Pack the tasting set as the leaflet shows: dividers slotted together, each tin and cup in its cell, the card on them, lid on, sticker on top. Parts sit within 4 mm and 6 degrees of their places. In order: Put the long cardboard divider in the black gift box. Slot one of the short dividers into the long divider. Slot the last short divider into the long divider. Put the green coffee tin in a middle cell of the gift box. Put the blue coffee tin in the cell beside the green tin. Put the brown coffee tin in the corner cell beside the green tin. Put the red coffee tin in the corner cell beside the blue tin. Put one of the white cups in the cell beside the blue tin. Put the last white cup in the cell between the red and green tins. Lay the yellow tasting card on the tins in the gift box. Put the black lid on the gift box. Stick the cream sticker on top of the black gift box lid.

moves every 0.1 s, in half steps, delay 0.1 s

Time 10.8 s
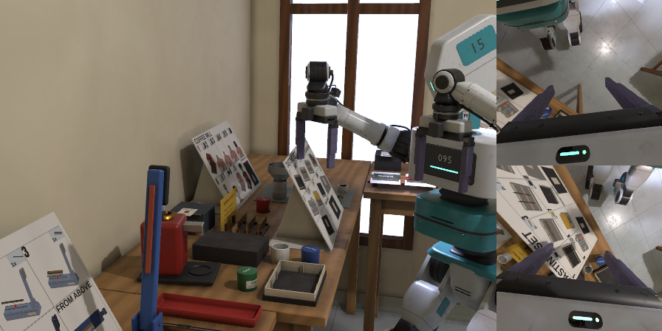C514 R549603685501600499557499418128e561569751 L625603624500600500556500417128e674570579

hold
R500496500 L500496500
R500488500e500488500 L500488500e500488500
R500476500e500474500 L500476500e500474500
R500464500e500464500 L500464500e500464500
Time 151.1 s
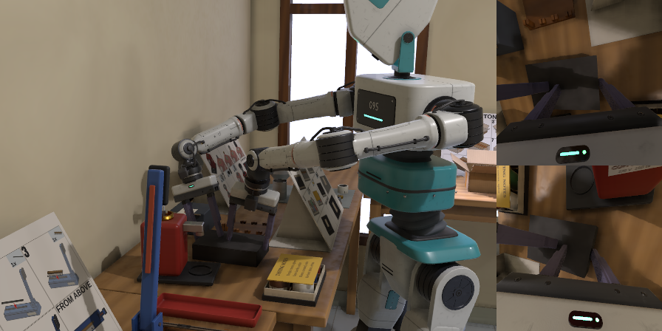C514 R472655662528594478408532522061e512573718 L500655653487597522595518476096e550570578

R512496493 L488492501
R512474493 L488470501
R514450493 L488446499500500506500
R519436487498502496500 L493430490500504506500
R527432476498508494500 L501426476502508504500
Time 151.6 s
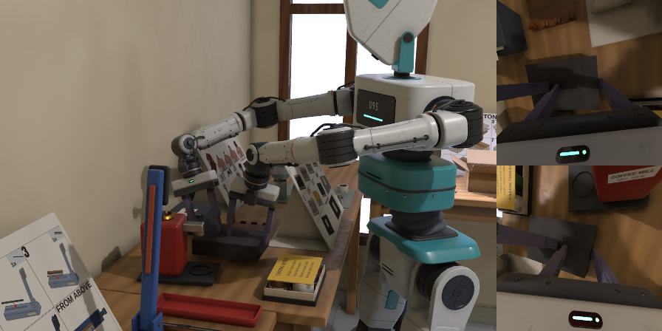C514 R472649662527594478408532522061e512570720 L500649653487597521595518475096e550567578

R540440462498514494500 L511438453502514504500
R553456447498522494500e499472520 L522452433502522504500
R563472438498526494500 L528468424502526504500
R564484434498528494500 L528482422502528504500e538486422
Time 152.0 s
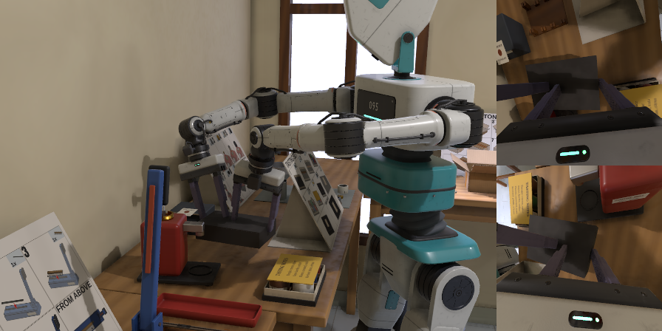C514 R478637655524594475411532533061e512563725 L504637643489597523592518464096e553561566

R562488436498528494500 L526488426502528504500
R563490442498528494500 L524490431502530504500
R561492446496528494500 L522492437502530504500
R559494451496528494500 L519492445502528502500
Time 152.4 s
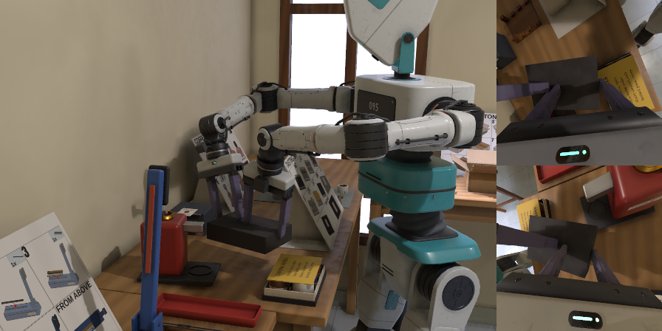C514 R488635644519594471419531550061e513559728 L512635628494597524583519447096e562559550

R556494457496528494500 L517492455502528502500
R554494461496528494500 L514492461502530504500
R552496467496528496500 L510494467504530504500
R550496471496528496500 L508496473504528504500
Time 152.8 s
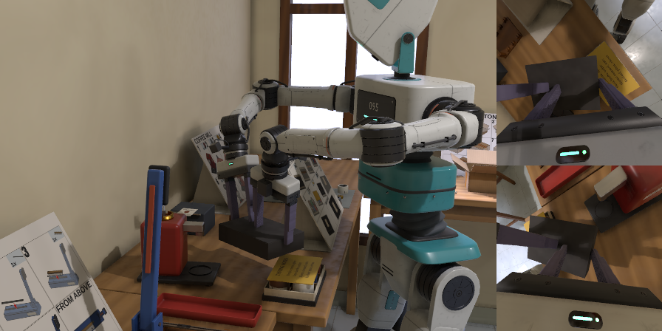C514 R499633636511594467434532568061e513557729 L518633613501597525567518428096e568559542

R549496475496528496500 L507496478504528504500
R547498475496528496500 L507496482504530504500
R547498475496528496500 L507496484504530504500
R545498475494528496500 L507496484502528502500
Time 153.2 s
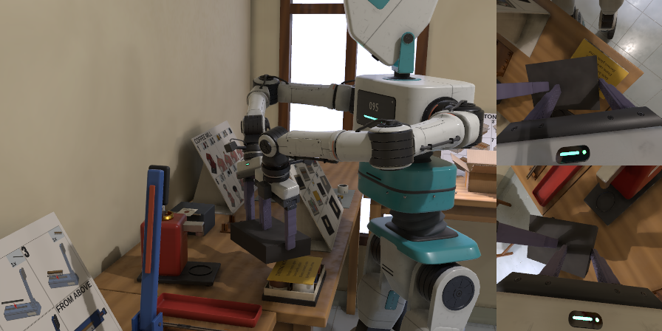C514 R508633632503594465451532581061e513554729 L521633606506597525549519415096e571560539

R545498473494528496500 L507498486502528502500
R545498473496528496500 L507498488504530502500
R544498471496526498500 L509498487504530502500
R542498470496526498500 L509498489504528502500
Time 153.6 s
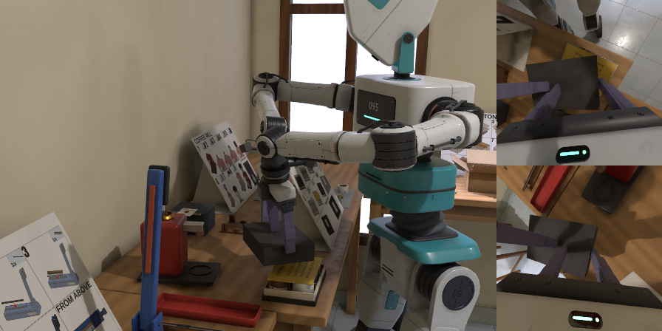C514 R516634629495594465471532590061e512552725 L523633600512597522529518406096e572561538

R540496470494528498500 L510498491504528502500
R540496468494528498500e495496454 L512498491504530502500
R540496466494528498500 L512498491506530502500
R540496466494528500500 L512500491506530502500
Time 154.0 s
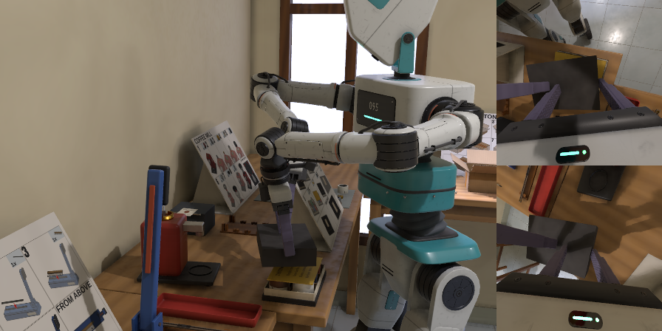C514 R525634625488594467492532594061e511551717 L525633596516597519507518402096e573561538

R542496466494528500500 L512500493504530500500
R538498466494528498500 L512504495504528500500
R528512472496520500500 L510516499506522500500
R517524479496512500500 L508528504506514500500e500506500
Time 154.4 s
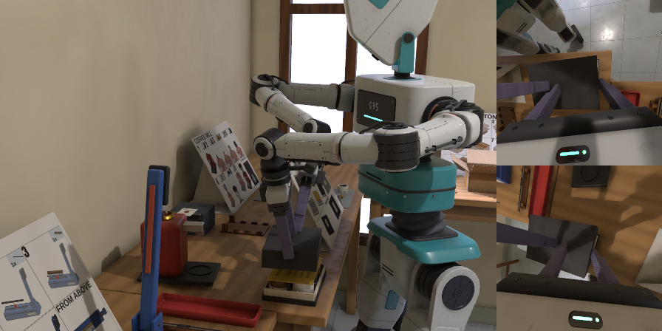C514 R533634620481593470513532594061e511552704 L527633591520597515485518403096e573561537

R507516484 L504520508504506500500e498504502
L503506510
hold
hold
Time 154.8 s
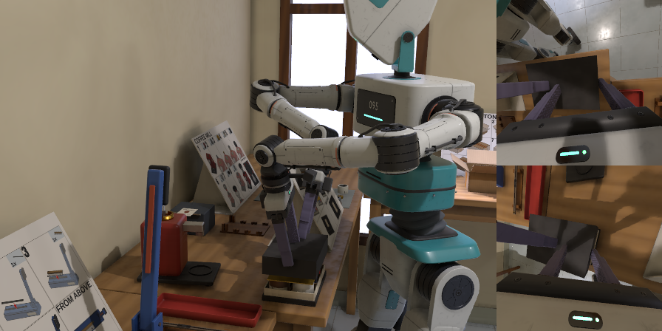C514 R536638618479594472518532593061e511555699 L528637590521597514479518404096e573562538

R497498490
hold
hold
hold
R495506490 L501508512
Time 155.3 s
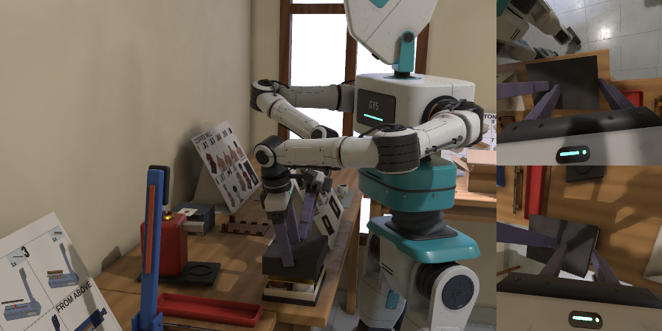C514 R536638618479594472518532593061e511555699 L528637590521597514479518404096e573562538

R493518490494498500500 L501518512504498498500
R491520490492498498500 L501520512502498496500
R492516492492498496500 L499518514502500494500
R494514494492498496500 L499516516500500494500
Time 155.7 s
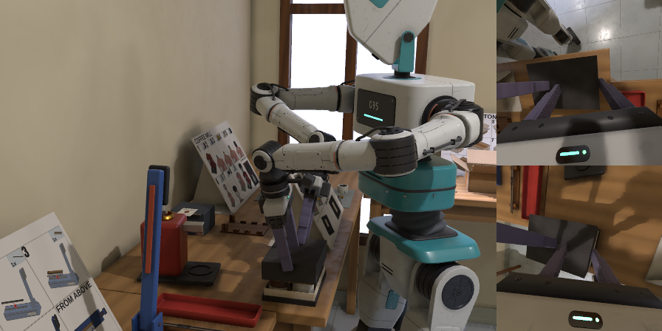C514 R535642619481594470518533593061e511557700 L527641590522597513480517404096e572563539

R494512494492500496500e499506514 L501514516500500496500
R496506492e499502510
R495498490494498500500 L503502512504500498500
R497496488 L503500510
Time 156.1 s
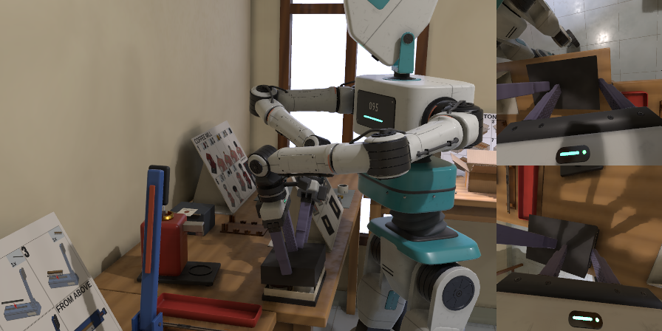C514 R535645619483593469519534592061e511559703 L527643591524596511480516403096e570565541

hold
hold
hold
R497496490 L503502512
R500500492498500502500 L505506512506500500500
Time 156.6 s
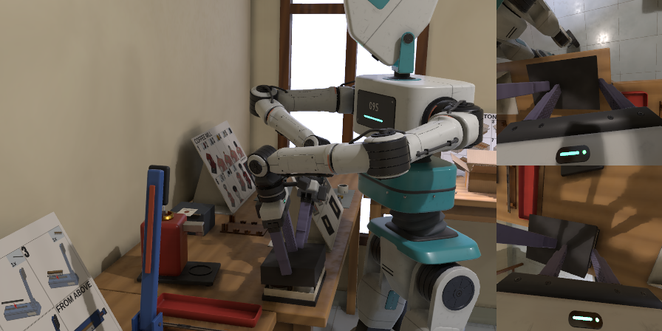C514 R535645619483593468519535592061e511559704 L527643591525596511480516403096e570565541

R500504492 L505510514508502500500
R499506488 L505512512
R499506488496500500500 L505510510
R499502486 L506504508
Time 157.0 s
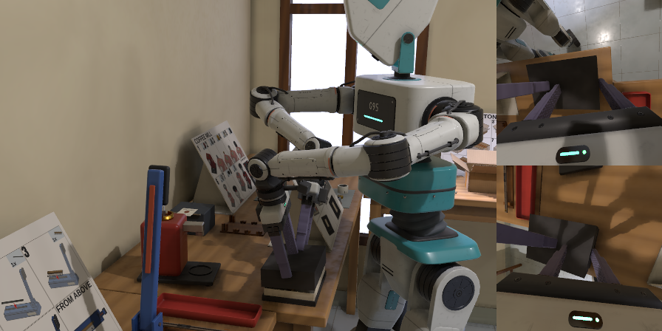C514 R535647619483594470520534592061e511560703 L527645591525596512480517404096e570566541

R499498484496500502500 L506502506
R499498484 L506502506506500502500
R499498486498498504500 L506504508508500504500
R499498486500498506500 L504506508508500504500
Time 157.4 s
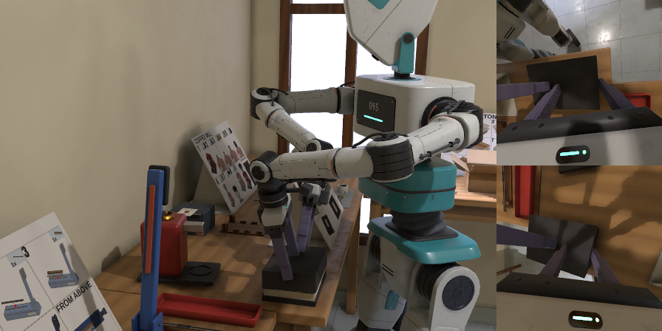C514 R536647619482594470520533592061e511561701 L528646590524596513479518404096e571567540

R499500486500500506500 L502506508508500504500
R497502488498500506500 L503508510508500502500
R497506490 L503508512506500502500
R495508490 L505510514
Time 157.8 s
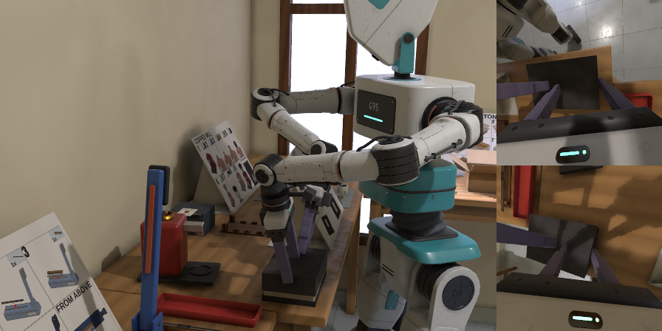C514 R536648618479594473519531593061e512561697 L528648590521597516479520404096e573568538

R495508490 L505510514
R495506490 L503510514
R497506490 L501510512
R497508490 L503512512
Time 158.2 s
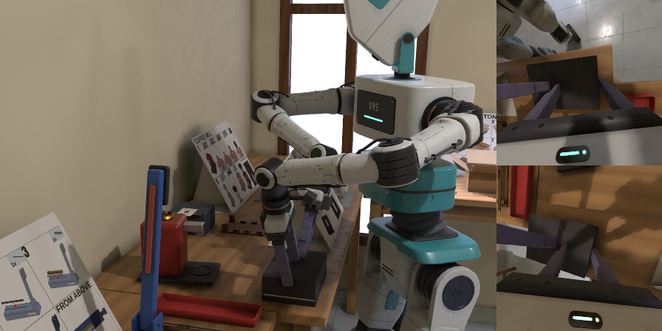C514 R536651619479594473519531593061e512563697 L528650590520597515479520404096e573569538

R497508490 L505512512
R497508488 L503512512
R500500500500500500500 L500500500500500500500
hold
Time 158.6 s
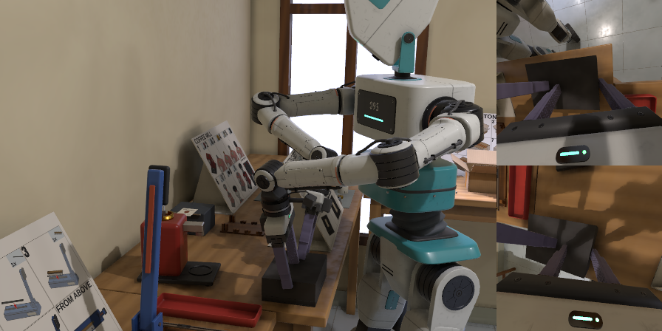C514 R536652619479594473519531593061e512564697 L528652590520597514479519404096e573569539

hold
hold
hold
hold
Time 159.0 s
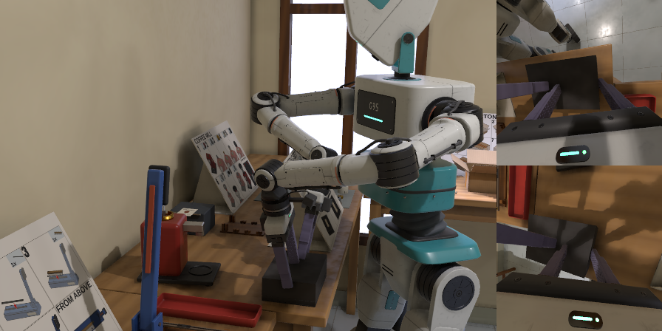C514 R536652619479594473519531593060e512564697 L528651590520597515478519404095e573569539

R502498506 L498496494
R503494510 L495492488
R503482510 L497480488
R504468508 L500470492
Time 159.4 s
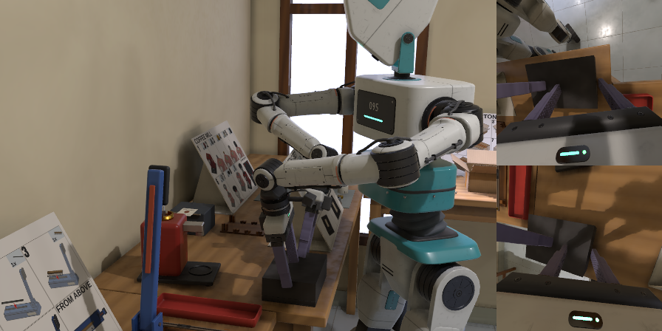C514 R536651620479594473519531593060e512563698 L527650589520597515479519404095e574569538

R502464506 L500466494
R500466502e498474504 L498470498
R498480500 L498482500
hold
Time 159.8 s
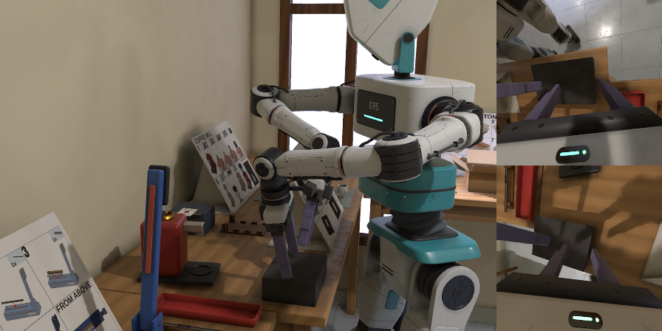C514 R537643621479594473519531593060e511559700 L527643588520597515479519404095e574566537

R500500500 L500500498
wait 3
L500500500
hold
L504500498
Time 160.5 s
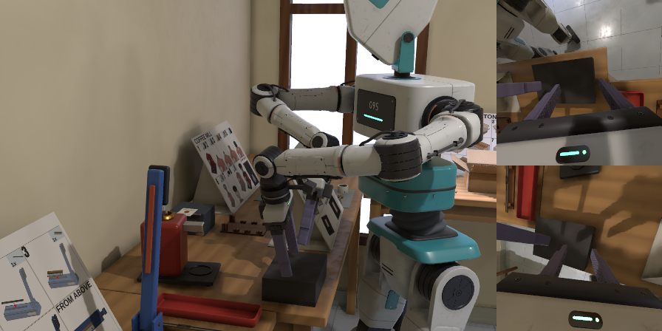C514 R537643621479594473519531593060e511558700 L527643588520597515479519404095e574565537

hold
hold
R496498502 L500498498
R484490509506500500500 L498482494498494500500
